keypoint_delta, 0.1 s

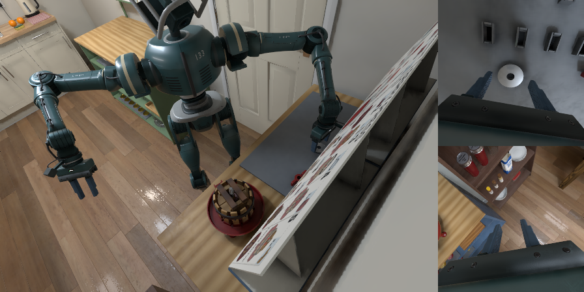R -576 641 376, 7 87 -49, -99 0 -14, 40. L 317 836 645, 0 100 0, -77 0 -64, 77. Base. Camera 1701, -13 76 63, 99 16 0

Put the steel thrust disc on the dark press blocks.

L500504500 B500500500
